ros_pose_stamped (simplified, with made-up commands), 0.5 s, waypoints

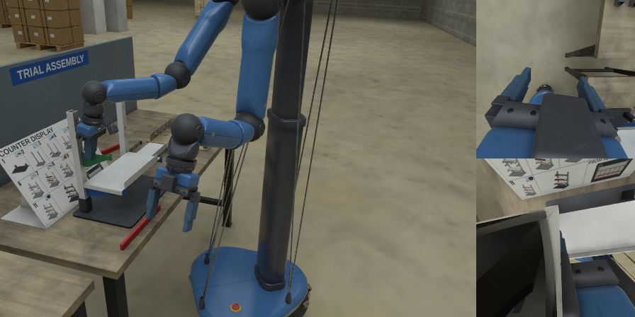R 597 38 980, 18 -9 -98, -51 -86 -2, 2. L 378 513 1007, 24 25 -94, 77 -64 3, 94. Base. Camera 438 1292 1537, -25 -87 -42, -97 26 4
right_pose: {position: {x: 0.5966, y: 0.0382, z: 0.9797}, orientation: {x: 0.960, y: -0.262, z: 0.097, w: 0.018}}
right_gripper: {position: 0.0023}
left_pose: {position: {x: 0.3777, y: 0.5135, z: 1.0071}, orientation: {x: -0.891, y: -0.419, z: -0.164, w: 0.062}}
left_gripper: {position: 0.0940}
base: {forward: 0.0000, left: 0.0000, turn_left: 0.000}

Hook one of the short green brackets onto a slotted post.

right_pose: {position: {x: 0.5993, y: 0.0363, z: 0.9757}, orientation: {x: 0.959, y: -0.264, z: 0.101, w: 0.021}}
right_gripper: {position: 0.0000}
left_pose: {position: {x: 0.3781, y: 0.5127, z: 1.0074}, orientation: {x: -0.891, y: -0.419, z: -0.164, w: 0.062}}
base: {forward: 0.0000, left: 0.0001, turn_left: 0.000}
